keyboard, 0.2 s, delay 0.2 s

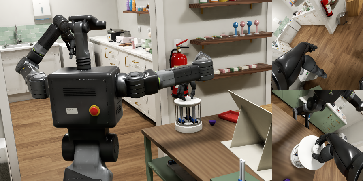R 240 559 1933, -1 100 0, -94 -1 -35, 31, tips 16 24 124, 24 70 125, 6 71 125, -10 40 62, -21 40 56. L -376 315 2115, 0 100 0, -19 0 -98, 96, tips 15 12 123, 21 -106 124, 4 -106 125, -13 -107 122, -28 -104 102. Base. Camera 1625, -2 25 97, 100 7 0

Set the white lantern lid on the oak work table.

R> r19 w1 x15 thumb -1 -7 4 index 0 5 1 middle 1 3 1 ring 0 1 -1 little 0 0 -1
